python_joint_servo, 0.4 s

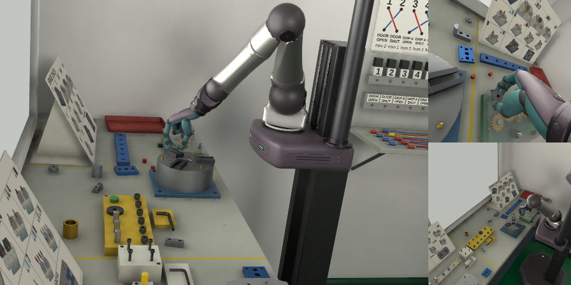R joints -60 46 -73 143 -57 -27 98, 390 -65 69, 0 1 -100, 86 -51 0, 20, tips 15 29 123, 22 65 125, 6 63 125, -10 43 56, -22 42 51. Torso joints 704. Base. Camera 741 1627 631, -26 -92 -30, -97 23 11
arm.servo_j([-1.040, 0.796, -1.283, 2.490, -0.988, -0.471, 1.705])
arm.gripper.move(0.020)
arm.move_thumb(0.015, 0.029, 0.123)
arm.move_index(0.022, 0.065, 0.125)
arm.move_middle(0.006, 0.063, 0.125)
arm.move_ring(-0.010, 0.043, 0.056)
arm.move_little(-0.022, 0.042, 0.051)
torso.move(0.704)
base.move(0.000, 0.000, 0.000)

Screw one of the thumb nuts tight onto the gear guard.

arm.servo_j([-0.915, 0.528, -0.897, 2.382, -0.914, 0.244, 2.071])
arm.gripper.move(0.005)
arm.move_thumb(0.018, 0.054, 0.114)
arm.move_index(0.021, 0.047, 0.119)
arm.move_middle(0.005, 0.051, 0.120)
arm.move_little(-0.021, 0.041, 0.052)
